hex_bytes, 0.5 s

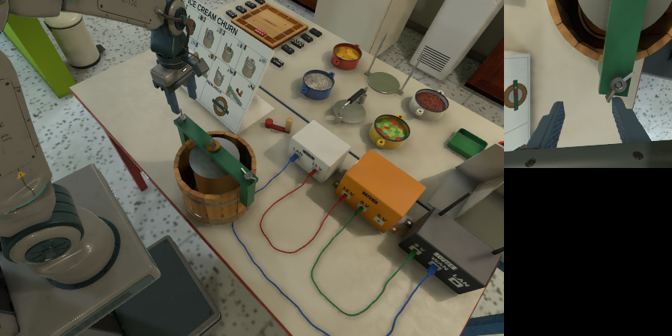R -154 533 545, 2 100 -1, -56 0 -83, 54. Base. Camera 786, 3 84 54, 100 -4 0

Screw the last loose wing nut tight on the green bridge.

9FE82C8138067FA646829800800800
